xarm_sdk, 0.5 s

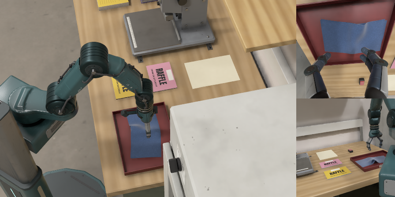R 284 -364 977, 0 0 -100, 74 67 0, 68, tips 0 -42 122, 10 42 123, -10 40 123. Camera -536 -986 2556, 48 35 -81, 55 -84 -4
arm.set_servo_cartesian([283.8, -363.7, 976.9, 179.8, 0.0, 132.0])
arm.set_gripper_position(547)
arm.move_thumb(0.0, -41.5, 121.9)
arm.move_index(9.7, 41.7, 123.3)
arm.move_middle(-9.7, 40.4, 123.2)

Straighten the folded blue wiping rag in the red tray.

arm.set_servo_cartesian([247.5, -370.0, 930.2, 179.8, 0.3, 127.5])
arm.set_gripper_position(362)
arm.move_thumb(0.0, -30.1, 122.0)
arm.move_index(9.7, 28.3, 123.4)
arm.move_middle(-9.7, 27.7, 123.2)
